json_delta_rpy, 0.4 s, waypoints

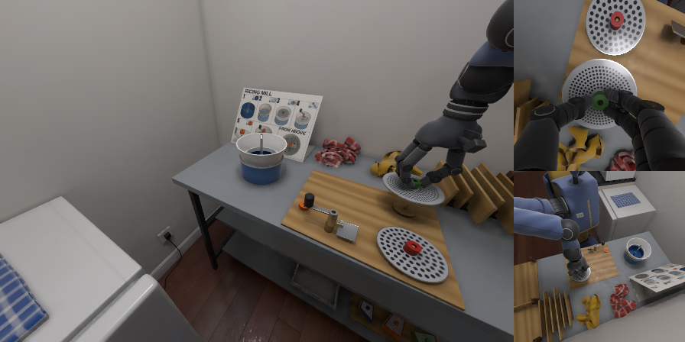R 623 -317 130, 0 0 -100, 0 100 0, 16, tips 0 -21 176, 15 18 178, -15 17 178. Base. Head 15 35. Camera 139 17 429, 79 22 -58, 26 -97 -1

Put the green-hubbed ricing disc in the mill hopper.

{"arm": {"position": {"x": 8.1, "y": 47.8, "z": 50.5}, "rotation": {"roll": 0.0, "pitch": 0.1, "yaw": 0.0}, "grip": 0.01, "thumb": {"thumb_x": 0.0, "thumb_y": 18.4, "thumb_z": -7.4}, "index": {"index_x": 0.0, "index_y": -16.0, "index_z": -6.2}, "middle": {"middle_x": 0.0, "middle_y": -15.0, "middle_z": -6.0}}, "base": {"forward": -0.1, "left": 0.0, "turn_left": 0.0}}
